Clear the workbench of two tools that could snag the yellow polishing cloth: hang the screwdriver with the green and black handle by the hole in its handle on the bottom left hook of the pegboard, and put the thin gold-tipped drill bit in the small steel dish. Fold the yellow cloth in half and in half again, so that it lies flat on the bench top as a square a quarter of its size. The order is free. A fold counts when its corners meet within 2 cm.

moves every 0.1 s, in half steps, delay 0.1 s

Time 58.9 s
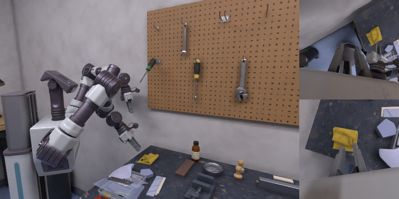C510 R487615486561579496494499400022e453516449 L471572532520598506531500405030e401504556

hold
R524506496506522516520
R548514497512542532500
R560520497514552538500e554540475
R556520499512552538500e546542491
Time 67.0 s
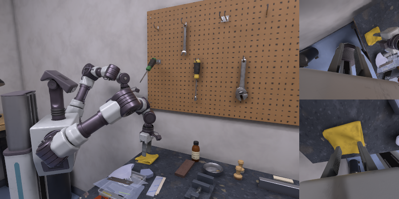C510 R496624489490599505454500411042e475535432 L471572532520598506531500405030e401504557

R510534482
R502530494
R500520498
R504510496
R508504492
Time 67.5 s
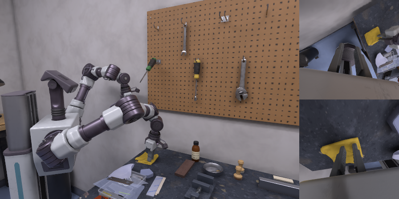C510 R500631484484598507454499411020e479541428 L471572532520598506531500405030e401504557

R512498492
R510498492
R506498494
hold
hold
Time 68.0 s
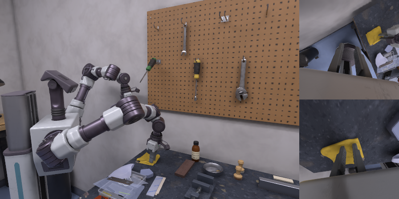C510 R503631482484598507454499411020e479541428 L471572532520598506531500405030e401504557

hold
R496482502
R492466502500500498497
R478462506498498494500e482470500
R460470507496498492500e480468500
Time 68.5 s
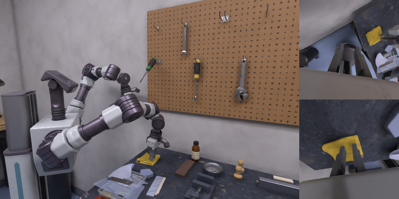C510 R502627483485599507454499411017e478539428 L471572532520598506531500405030e401504557

R444482511494498488500
R436490513492496486500
R434494513492496484500
R438496511492496486500
R462496506496498492500
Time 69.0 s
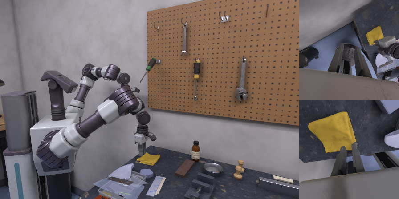C510 R487624486498600501457500410017e473532428 L471572532520598506531500405030e401504556

R484498502
R498500500500500500500
hold
R498504498502500500500
R496524500508500496500
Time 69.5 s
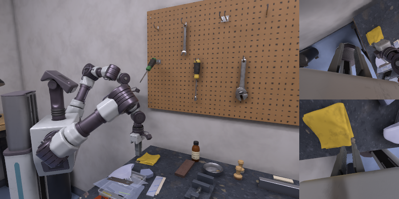C510 R484624487500600500457500410017e472530430 L471572532520598506531500405030e401504556

R496546500512500494500
R498548498510500496500
R498536498
R498520500
R498508500500500498497
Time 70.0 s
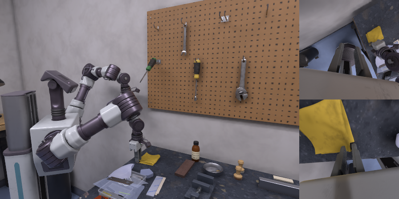C510 R483634487503600506457507410016e476536426 L471572532520598506531500405030e401504557

R498504500
R500504502500500500494
R500504504
R500504504498500502496
R502504504
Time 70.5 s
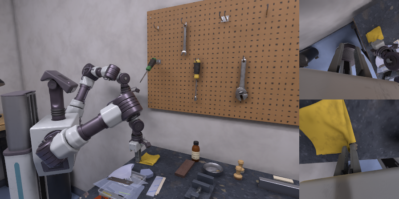C510 R484634488503600506457507410007e477537427 L471572532520598506531500405030e401504557

R502504504500500500500
R502504504
R500504504
hold
hold
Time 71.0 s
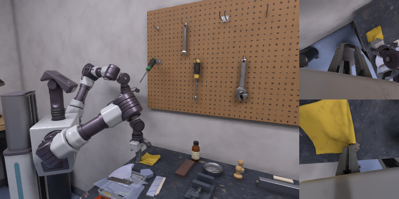C510 R484634489503600506457507410003e477537429 L471572532520598506531500405030e401504556

hold
R500492496502500508500e498496494
R500480494502500516500e498496486
R502470492504498518500
R502470490504498518500
R506476486502496516500
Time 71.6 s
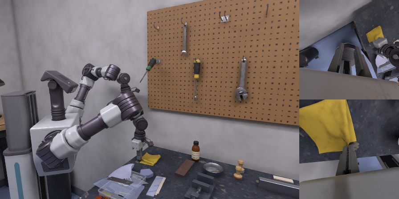C510 R485631488495600507457504410003e476537426 L471572532520598506531500405030e401505556

R506484482500492514500
R508490482500490512500
R508490482500490510500
R504494488500494506500
hold
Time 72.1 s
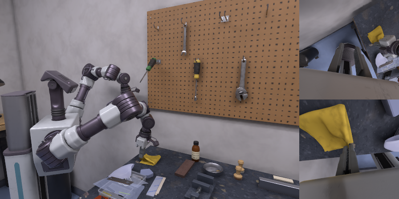C510 R487627484482598507463500407003e477537423 L471572532520598506531500405030e401504556

hold
hold
R498508500496502494500
R498516502494504486500
R498520504492504482500
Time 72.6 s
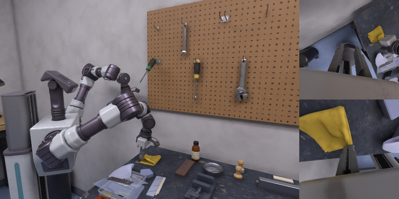C510 R487628484484598506463499407003e476537424 L471572532520598506531500405030e401504556

R498518504492504482500
R500516504494504482500
R500514504494502482500
hold
hold
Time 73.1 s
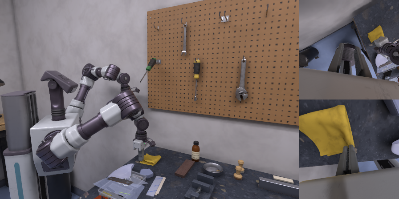C510 R487632485499600500460500408003e476536429 L471572532520598506531500405030e401504556

hold
R498496498500500500512
R498494498
hold
R498494500
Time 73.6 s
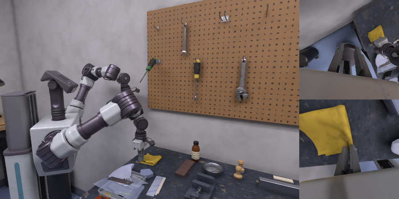C510 R487632485500600500460500408011e475535430 L471572532520598506531500405030e401504556

R498482502
R496468508
R496468528504502506500
R497478546506504514500
R501488556508504518500
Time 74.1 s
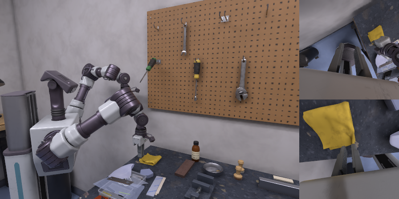C510 R487626489497600501459500409015e474533431 L471572532520598506531500405030e401504556

R501490554508504516500
R500494532
R498496512502500504500
R498498500
hold
